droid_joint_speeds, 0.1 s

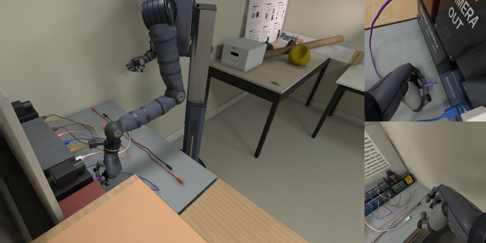R joints -42 4 11 125 73 -54 -9, 281 -122 223, 3 85 -53, 100 -4 0, 15, tips 17 25 106, 18 68 107, 6 44 74, -10 40 66, -21 39 59. L joints -17 1 46 94 1 -62 114, 260 553 50, 65 7 -76, 67 -53 52, 1, tips 18 -34 106, 18 -56 108, 7 -44 67, -10 -42 60, -21 -40 54. Torso joints 881. Base. Camera -91 1106 786, 4 -81 -59, -99 -9 6

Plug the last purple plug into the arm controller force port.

[0.00, 0.00, 0.00, 0.00, 0.01, 0.00, 0.00, 0.85, 0.000, 0.000, 0.000, 0.000, 0.000, 0.000, 0.000, 0.000, 0.000, 0.000, 0.000, 0.000, 0.000, 0.000, 0.000, 0.02, 0.08, -0.17, -0.03, -0.06, -0.04, 0.19, 1.00, 0.000, 0.000, 0.000, 0.000, 0.000, 0.000, 0.000, 0.000, 0.000, 0.000, 0.000, 0.000, 0.000, 0.000, 0.000, -0.001, 0.000, 0.000, 0.00]
